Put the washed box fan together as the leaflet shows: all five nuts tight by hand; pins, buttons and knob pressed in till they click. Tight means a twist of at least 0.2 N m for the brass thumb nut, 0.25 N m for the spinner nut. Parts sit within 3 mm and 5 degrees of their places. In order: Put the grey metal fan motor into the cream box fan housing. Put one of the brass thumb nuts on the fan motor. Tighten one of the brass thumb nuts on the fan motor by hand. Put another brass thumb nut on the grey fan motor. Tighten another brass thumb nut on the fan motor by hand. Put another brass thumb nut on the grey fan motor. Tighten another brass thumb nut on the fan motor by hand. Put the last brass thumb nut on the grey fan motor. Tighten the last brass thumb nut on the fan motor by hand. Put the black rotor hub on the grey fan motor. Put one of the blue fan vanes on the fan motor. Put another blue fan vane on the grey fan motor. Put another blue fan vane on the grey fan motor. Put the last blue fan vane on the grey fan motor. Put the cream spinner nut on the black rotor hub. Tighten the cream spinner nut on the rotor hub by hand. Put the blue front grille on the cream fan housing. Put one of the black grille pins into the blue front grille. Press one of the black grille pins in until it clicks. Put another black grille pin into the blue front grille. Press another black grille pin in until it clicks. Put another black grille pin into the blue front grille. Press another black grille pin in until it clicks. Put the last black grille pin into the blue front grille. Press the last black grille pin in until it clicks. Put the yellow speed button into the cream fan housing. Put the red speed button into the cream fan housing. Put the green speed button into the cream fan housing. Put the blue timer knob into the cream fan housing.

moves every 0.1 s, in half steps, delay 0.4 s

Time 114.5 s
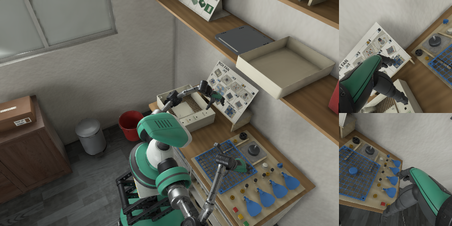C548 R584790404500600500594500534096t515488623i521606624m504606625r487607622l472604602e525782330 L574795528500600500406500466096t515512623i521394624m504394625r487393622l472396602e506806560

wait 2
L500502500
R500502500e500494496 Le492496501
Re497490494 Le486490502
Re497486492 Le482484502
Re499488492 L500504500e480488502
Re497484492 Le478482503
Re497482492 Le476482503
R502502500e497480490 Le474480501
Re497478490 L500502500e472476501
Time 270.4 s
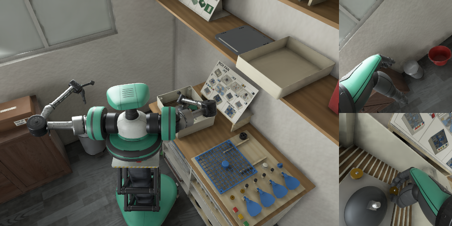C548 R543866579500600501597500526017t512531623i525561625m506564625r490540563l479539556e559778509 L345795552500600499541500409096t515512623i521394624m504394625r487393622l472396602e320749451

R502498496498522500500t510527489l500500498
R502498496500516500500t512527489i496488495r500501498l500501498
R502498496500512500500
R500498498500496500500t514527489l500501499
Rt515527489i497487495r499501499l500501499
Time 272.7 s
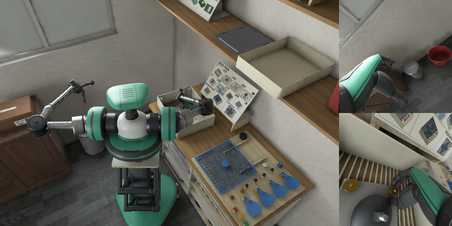C548 R544866579501600501600499505034t514522624i524571625m507572625r490540564l478540556e556779513 L345795552500600499541500409096t515512623i521394624m504394625r487393622l472396602e320749451

hold
R500498500l500500501
R500482500t501500501
R500460500l500499501
R502434498
R502414496500498500500i500501500
R505400489500490500500t500500499l501500500e528460466
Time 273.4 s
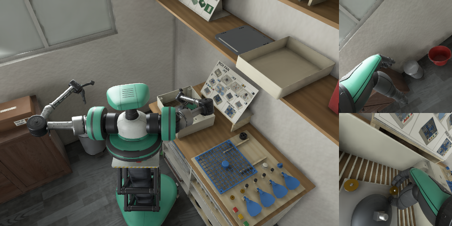C548 R543863580501600501600499505034t515522625i524571625m507572625r490540566l478540559e556778513 L345795552500600499541500409096t515512623i521394624m504394625r487393622l472396602e320749451

R509398479500480500500t500499499i500501500m500501500e534458451
R519410457500460500500
R528430436498440500500t499498500i500501500m500501500
R531458426500432498500
R530480428500434498500i500501500m500501500
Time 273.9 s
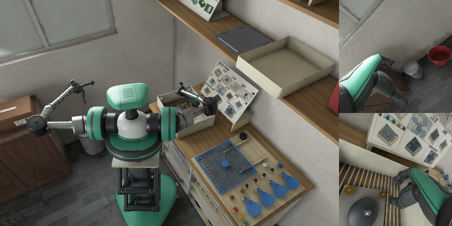C548 R544842577500600501599499512034t516522624i524572625m507572625r490540566l479539560e563770505 L345795552500600499541499409096t515512623i521394624m504394625r487393622l472396602e320749451

R521494443500448500500
R516500464500464500500
R508500483500480500500
hold
hold
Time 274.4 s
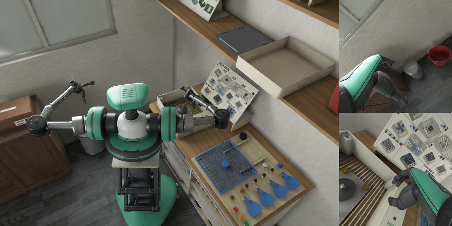C548 R552831559500600501576499565038t515520624i524573625m507573626r490540566l479539560e573767471 L345794551500600499541500409096t515512623i521394624m504394625r487393622l472396602e320749451

hold
hold
hold
B498499499
B492497494
B484494486
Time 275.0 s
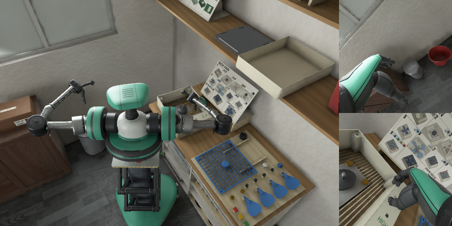C548 R552831558500600501572499569038t515520624i524573625m507573626r490540566l479539560e574766466 L345795551500600499541500409096t515512623i521394624m504394625r487393622l472396602e320749451

B474491478
B465488472
R503498492 B458485466
B452483460
B446482455
B442481453
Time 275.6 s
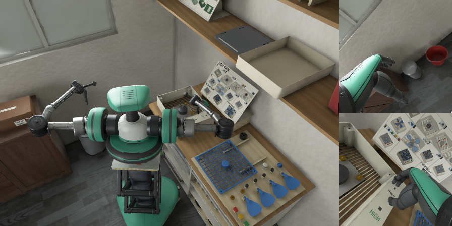C548 R561832541500600501576500564038t515520624i524573625m507573626r490540566l479539560e577766447 L354795547500600499535499406096t515512623i521394624m504394625r487393622l472396602e323749448

B441481451
B440481451
B442481452
B445481455
B450483458
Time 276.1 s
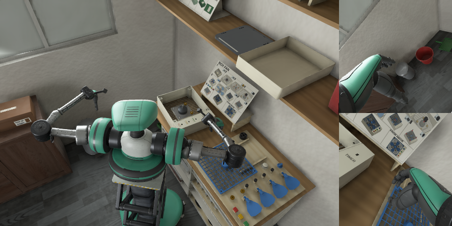C548 R580832497500600501585500553038t515520624i524573625m507573626r490540566l479539560e582766396 L376795533499600499521499402096t515512623i521394624m504394625r487393622l472396602e331749439

B455485463
B463487469
B471489476
B480493484
B490496492
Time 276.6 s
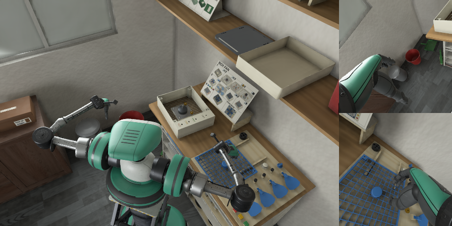C548 R592831443500600501593499537038t515520624i524573625m507573626r490540566l479539560e577766346 L397794513499600500504500400096t515512623i521394624m504394625r487393622l472396602e337749429

hold
hold
hold
hold
hold
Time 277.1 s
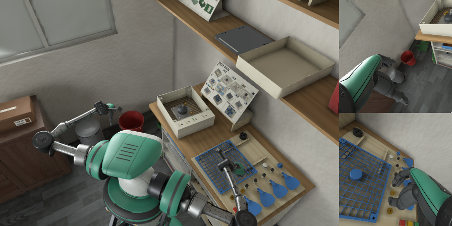C548 R594831422500600502595499531038t515520624i524573625m507573626r490540566l479539560e574766330 L405794504499600500498500400096t515512623i521394624m504394625r487393622l472396602e339749425

hold
hold
R500500500500498500500
R498498484500484500500
R498496464500466500500
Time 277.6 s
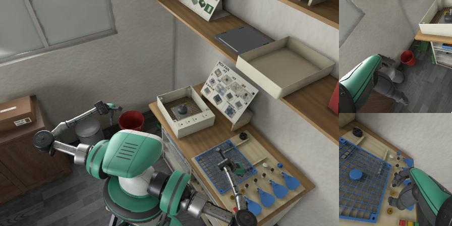C548 R595831422500600501595499531038t515520624i524573625m507573626r490540566l479539560e574766330 L405794505499600500498500400096t515512623i521394624m504394625r487393622l472396602e339749425

R497498442498444500500
R495508428498428500500
R494536430500428500500
R495564440500436500500e452484455
R499584462500458500500
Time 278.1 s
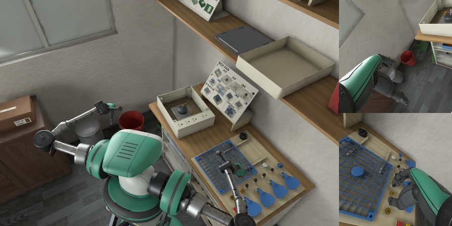C548 R594831418500600501588500548038t515520624i524573625m507573626r490540566l479539560e567765318 L405795506499600499498499400096t515512623i521394624m504394625r487393622l472396602e339749425

R502588482502480500500
R501574492500492500500
R500554496
R500528500
hold
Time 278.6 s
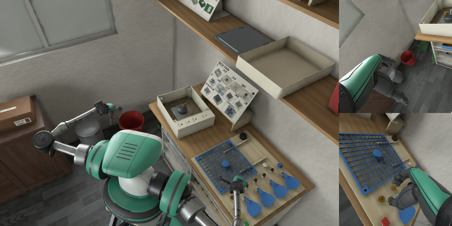C548 R593848403500600500551500586038t515520624i524573625m507573626r490540566l479539560e559762309 L405795505499600500498500400096t515512623i521394624m504394625r487393622l472396602e339749425

hold
hold
R505514491
R510530485502502500500
R508540487
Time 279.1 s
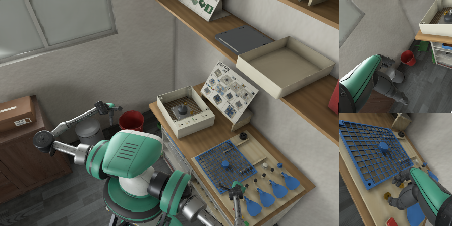C548 R593855402500600500550500586038t515520624i524573625m507573626r490540566l479539560e561763311 L405795505499600500498500400096t515512623i521394624m504394625r487393622l472396602e339749425

R505544493e509520509
R502542498
R502534500
R500518500
hold
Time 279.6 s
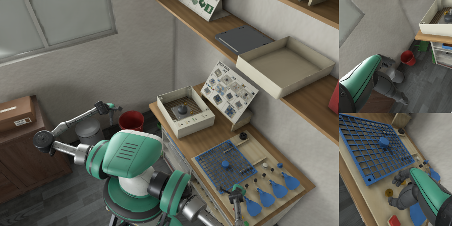C548 R595863399500600500551500586038t515520624i524573625m507573626r490540566l479539560e563766313 L405795505499600500498500400096t515512623i521394624m504394625r487393622l472396602e339749425

hold
hold
R500500500
Rt500503500i500498500m500497500
Rt500505500i500495500m500495500
Rm500494500
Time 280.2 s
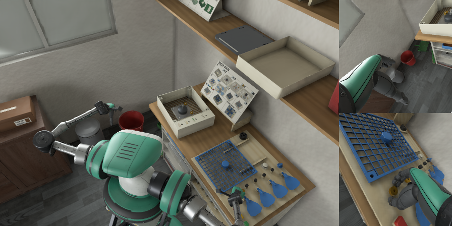C548 R595868399500600500551500586038t515520624i524573625m507573626r490540566l479539560e564768314 L405795505499600500498500400096t515512623i521394624m504394625r487393622l472396602e339749425

Rt500504500i500495500m500494500
Rt500504500i500495500m500494500
Rt500504500i500495500m500494500
Rt500504500i500495500m500494500
Rt500499500i500495500m500499499
Rt500503499i500499499m499497498
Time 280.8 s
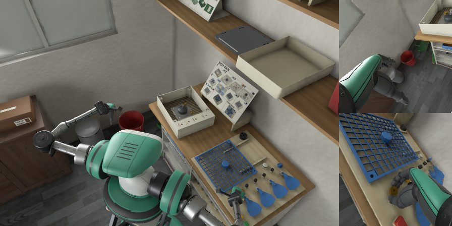C548 R595868400500600500551500586024t515526624i524566625m507565626r490540566l479539560e564768314 L405795505499600500498500400096t515512623i521394624m504394625r487393622l472396602e339749425

Rt501509498i499498499m499496498r500500498l500500499
Rt501514497i499497499m500494498r500500497l500500497
Rt501511498m500495499r500500497l501500497
Rr500500497
Rr500500497l501501498
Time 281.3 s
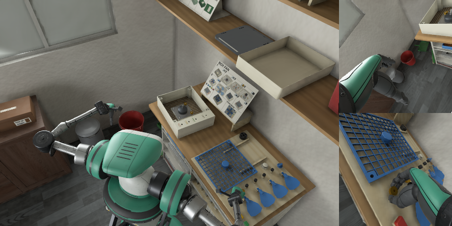C548 R595868399500600500551500586021t515527624i524563625m506562625r490540566l479539559e564768314 L405795505499600500498500400096t515512623i521394624m504394625r487393622l472396602e339749425

Rm500494498r500500497l500500498
R500496500t500510497i499495498r500500497l500500498
R500478500r500500497l500500498
R500456500l500501498
R500430498t500511497r500501498l500501498
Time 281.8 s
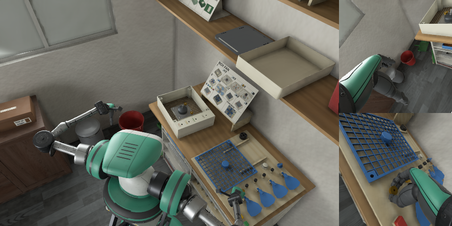C548 R595868399500600500551500586019t515528624i524563625m506562626r490540560l479539555e564768314 L405795505499600500498500400096t515512623i521394624m504394625r487393622l472396602e339749425

R498408498500498502500e470464471
R495394495498490502500t501512497m499494497r500501499l500501499e464458468
R495394491498480500500t501513497i499494499m499493497r499501499e462458472
R492416485498464500500l500501499e467468478
R490436481500450502500r500501499e471490479
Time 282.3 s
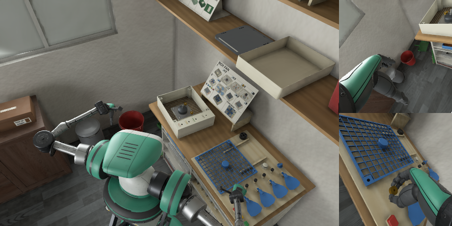C548 R595851399500600501550500587019t515528624i524563625m507562626r490541557l479541552e559762310 L405795505499600500498500400096t515512623i521394624m504394625r487393622l472396602e339749425

R489450475500440502500r500502499e475514479
R486470469502428500500e486534488
R484488468502416500500e504540500
R482496466500412502500e517536510
R484498466500414502500
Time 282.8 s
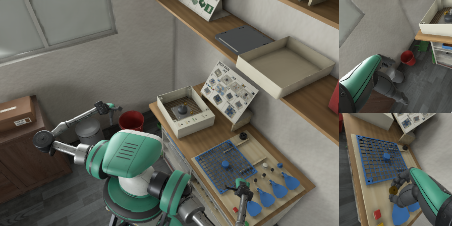C548 R593833395500600499518501598019t515528624i523563626m506562625r490543556l478542551e551757303 L405795505499600500498500400096t515512623i521394624m504394625r487393622l472396602e339749425

R484502468500420502500
R486500471500430500500
R489500479498448500500
R494500487498466500500t499512497i499494498m500494498
R497502494498484502500
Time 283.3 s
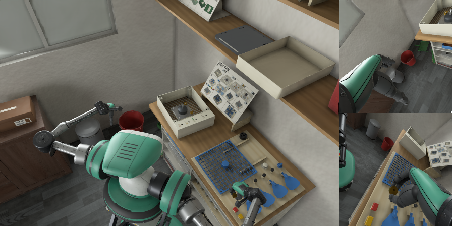C548 R588831385500600501440499580019t515528624i523563626m506562625r490543556l478542551e554764305 L405795505499600500498500400096t515512623i521394624m504394625r487393622l472396602e339749425

hold
hold
hold
hold
hold
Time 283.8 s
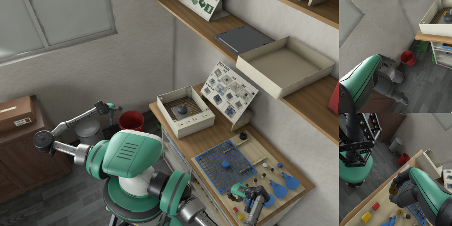C548 R586831383499600501424499565019t514528624i523563625m506562626r490543556l478542551e557764308 L405795505499600500498500400096t515512623i521394624m504394625r487393622l472396602e339749425

R502500498
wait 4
B502501503
B506502507
B511503511
B515505515
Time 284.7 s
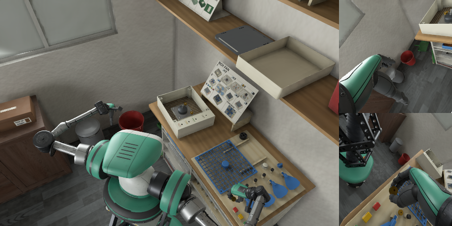C548 R587831383499600500424499565019t514528624i523563625m506562626r490543556l478542551e557764308 L405795505499600500498500400096t515512623i521394624m504394625r487393622l472396602e339749425

B519507519
Rt501513496 B523508523
B527509527
B530510530
B534511534
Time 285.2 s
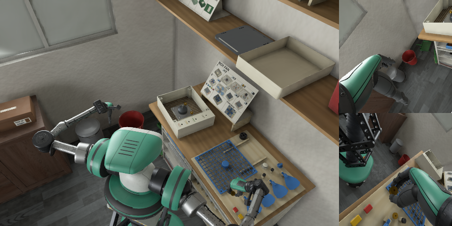C548 R587831395499600500421499562019t514528624i523563625m506562626r490543556l478542551e561764319 L400794509499600500502500400096t515512623i521394624m504394625r487393622l472396602e338749426

B537513537
B539514540
B541515542
B544516545
B546517547
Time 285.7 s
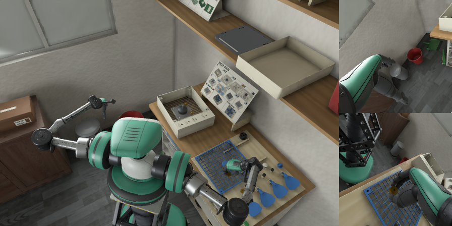C548 R586831428499600500415499552019t514529624i523563625m506562626r490543556l478542551e569764350 L387794520499600500514500401096t515512623i521394624m504394625r487393622l472396602e335749430

B547517548
B549518549
B550518550
B550518551
B549518551
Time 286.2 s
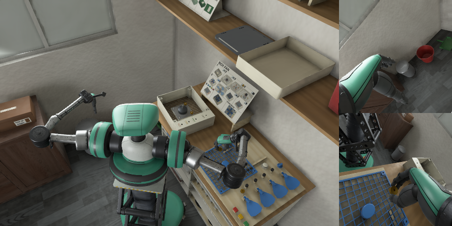C548 R578831475499600500407499537019t514529624i523563625m506562626r490543556l478542551e574764395 L366795531500600499531500405096t515512623i521394624m504394625r487393622l472396602e330749434

B549518551
Rt502512497i499493498 B549518550
B549518549
B547517548
B545516546
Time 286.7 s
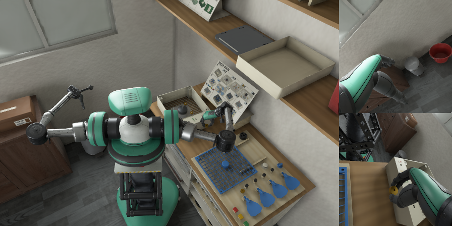C548 R559831525499600500402499519019t514529624i523563625m506562626r490543556l478542551e571764445 L340795540500600499548500412096t515512623i521394624m504394625r487393622l472396602e323749438

B543516544
B541515542
B539514539
R500498498 B536512536
B533511533
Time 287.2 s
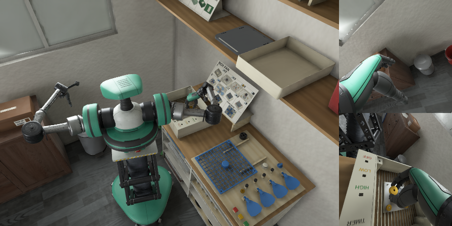C548 R531831571499600499400499500019t515529624i523563625m506562626r490543556l478542551e559764491 L313795544500600499564500423096t515512623i521394624m504394625r487393622l472396602e317749440

B529510530
R502498498502500500500 B526509526
Rt500512497 B522508522
B518506518
B514505515
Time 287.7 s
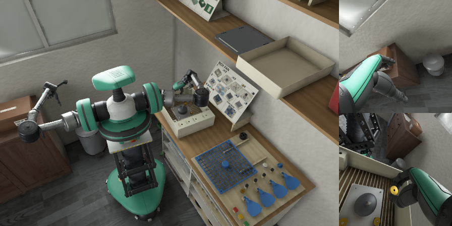C548 R509831596499600499401499488019t515529624i523563625m506562626r490543556l478542551e545764523 L296795544500600499573499431096t515512623i521394624m504394625r487393622l472396602e312749441

B510503510
B506502506
hold
hold
hold
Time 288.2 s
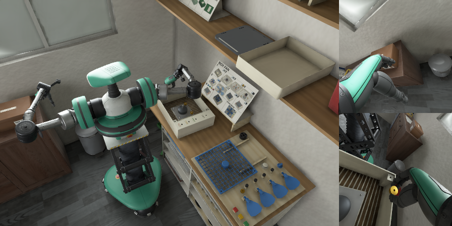C548 R496831608499600500402499482019t514528624i523563625m506562626r490543556l478542551e537764538 L287795543500600499577499436096t515512623i521394624m504394625r487393622l472396602e309749441

hold
R500500500
hold
hold
hold
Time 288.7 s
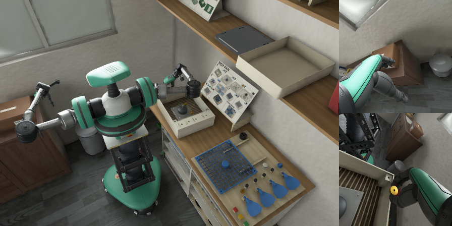C548 R496831609499600500402499481019t514528624i523563625m506562626r490543556l478542551e536764539 L287795542500600499577500436096t515512623i521394624m504394625r487393622l472396602e309749441

R505498491500486500500
R508498485500468500500
R513496476500450500500
R518496468500434500500
R521496461500422498500
R525496459500416498500
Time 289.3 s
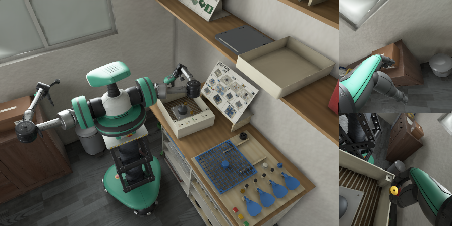C548 R497831607499600500404499470019t514528624i523563625m506562626r490543556l478542551e536764540 L287795542500600499577500436096t515512623i521394624m504394625r487393622l472396602e309749441

R523498457500414498500
R523506457498416498500e499502508
R521528461498422498500
R520554467498430498500
R513576476500448498500
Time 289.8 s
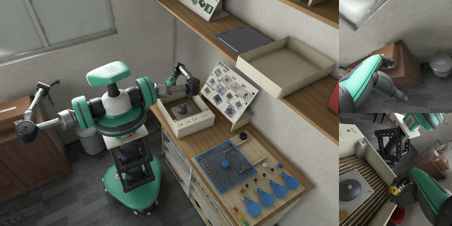C548 R502830598499600501440500420019t514528624i523563625m506562626r490543556l478542551e536763544 L287795542500600499577500436096t515512623i521394624m504394625r487393622l472396602e309749441

R506586485500470500500
R503586494500486500500
R502580498
R500564500
R498544500
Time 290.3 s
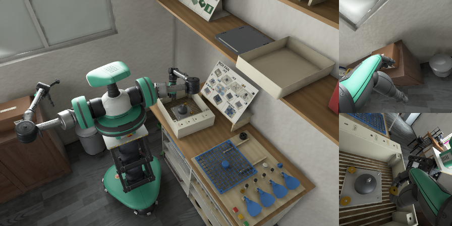C548 R507843590500600499496499400019t514528624i523563625m506562626r490543556l478542551e535763548 L287795542500600499577500436096t515512623i521394624m504394625r487393622l472396602e309749441

R498522498
R500506498500500500500
hold
hold
hold
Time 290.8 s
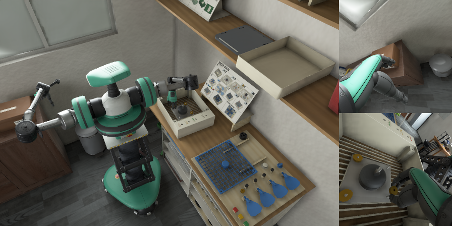C548 R507860589500600499500499400019t514528624i523563625m506562626r490543556l478542551e533764556 L287795542500600499577500436096t515512623i521394624m504394625r487393622l472396602e309749441

hold
R498498502
Rt499512497m501494497
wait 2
R497496512
R497494523
R498496518
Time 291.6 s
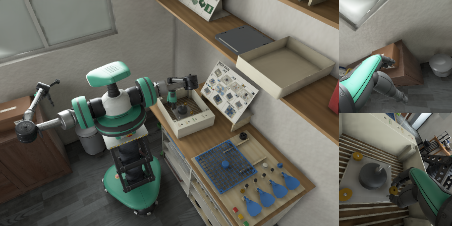C548 R507860589500600499500499400019t513528624i523562625m507562626r490543556l478542551e533765556 L287795542500600499577500436096t515512623i521394624m504394625r487393622l472396602e309749441

Rt502512497m499494498
R500498500
hold
hold
hold
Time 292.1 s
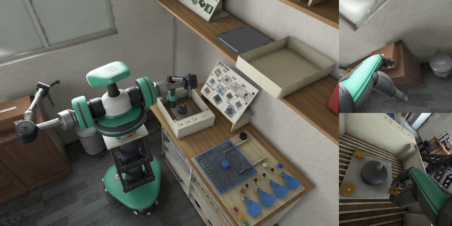C548 R507860592500600499500499400019t513528624i523562625m507562625r490543556l478542551e533765558 L287795542500600499577500436096t515512623i521394624m504394625r487393622l472396602e309749441

R500502500
R500508500
R500510498
R500508498
R502504500
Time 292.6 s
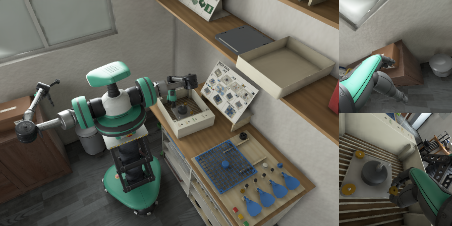C548 R507860592500600499500499400019t514528624i523562625m506562626r490543556l478542551e533765558 L287795542500600499577500436096t515512623i521394624m504394625r487393622l472396602e309749441

R500504500
R500504500
R500504500
R500504500t502513497
R500506500
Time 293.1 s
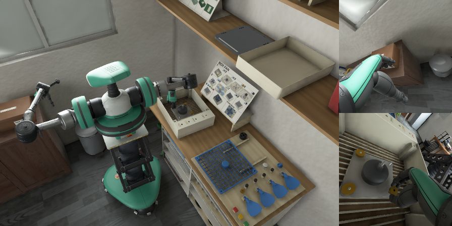C548 R507862592500600499500499400019t514528624i523562625m506562626r490543556l478542551e532765559 L287795542500600499577500436096t515512623i521394624m504394625r487393622l472396602e309749441

R500506500
R500506500
R500506500
R500506500
R500504500
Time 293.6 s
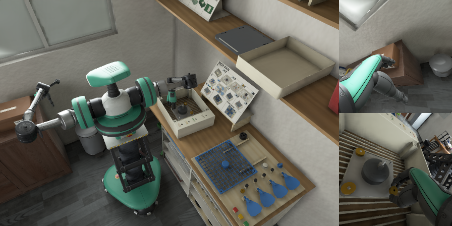C548 R507864592500600499500499400019t514528624i523562625m506562626r490543556l478542551e532766560 L286795542500600499577500436096t515512623i521394624m504394625r487393622l472396602e309749441

R500502500
R502502500
hold
hold
hold
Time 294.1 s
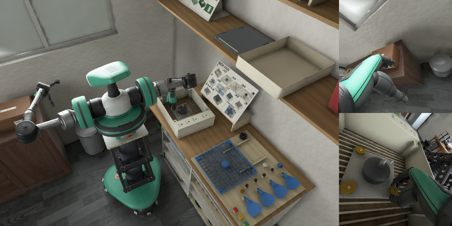C548 R507865592500600499500499400019t514528624i523562625m506562626r490543556l478542551e532766561 L287795542500600499577500436096t515512623i521394624m504394625r487393622l472396602e309749441

R502500500500546500500t501506499i499496499m500497499e508502483
R500500500500592500500t501500500i500499500m500499500
R500500500500610500500t500501500
R502500498500612500500i500499500m500499500e515496442
R500498498500614500500
R498498500500614502500
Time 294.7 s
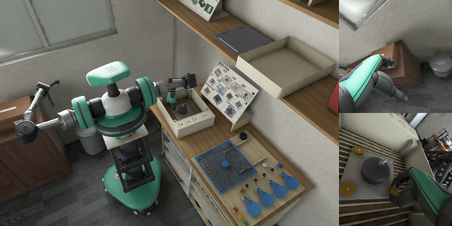C548 R506865592500600499468499405020t513527625i523563625m506563626r490543556l478542551e533766558 L286795542500600499577500436096t515512623i521394624m504394625r487393622l472396602e309749441

R498500500500612502500m500497499
R498500500502612500500t501502500
R498498500500614500500t502503499m500496498
R500498500500606502500t502500499i500503499m499499498
R500498500502566502500t502496499i500508499m499506498r500499502l500499501
